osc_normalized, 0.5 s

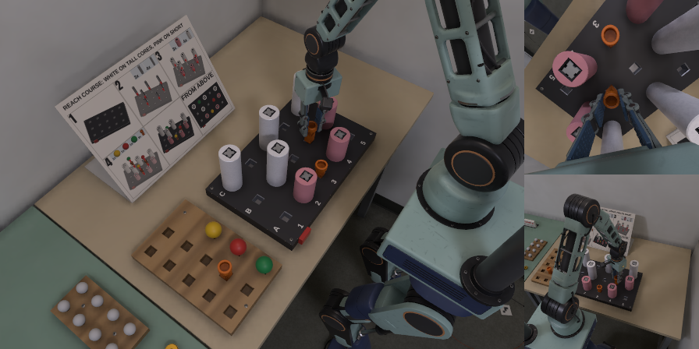R 413 -97 90, 0 0 -100, 49 87 0, 30. Camera 84 574 929, 33 -46 -82, -80 -59 0

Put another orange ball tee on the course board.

[0.002, -0.003, -0.077, 0.000, 0.000, 0.000, 1.00]
